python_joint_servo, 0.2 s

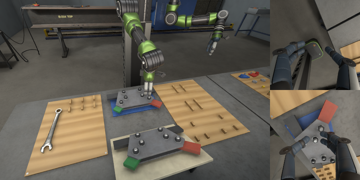R joints -6 35 38 15 -109 23, 577 -146 79, 2 -1 -100, 95 -30 2, 28, tips 0 -23 146, 12 22 147, -12 22 146. L joints 52 -6 108 40 -98 101, 349 452 164, -1 0 -100, 83 -56 0, 55, tips 0 37 146, 12 -35 146, -12 -36 146. Torso joints 843. Base. Camera 1085 -387 537, -73 25 -63, 29 96 4
right.servo_j([-0.097, 0.606, 0.663, 0.260, -1.895, 0.402])
right.gripper.move(0.028)
right.move_thumb(0.000, -0.023, 0.146)
right.move_index(0.012, 0.022, 0.147)
right.move_middle(-0.012, 0.022, 0.146)
left.servo_j([0.913, -0.100, 1.887, 0.701, -1.702, 1.756])
left.gripper.move(0.055)
left.move_thumb(0.000, 0.037, 0.146)
left.move_index(0.012, -0.035, 0.146)
left.move_middle(-0.012, -0.036, 0.146)
torso.move(0.843)
base.move(0.000, 0.000, 0.000)

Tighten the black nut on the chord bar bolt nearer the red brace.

right.servo_j([-0.148, 0.616, 0.645, 0.009, -1.954, 0.026])
right.move_index(0.012, 0.023, 0.146)
right.move_middle(-0.012, 0.022, 0.147)
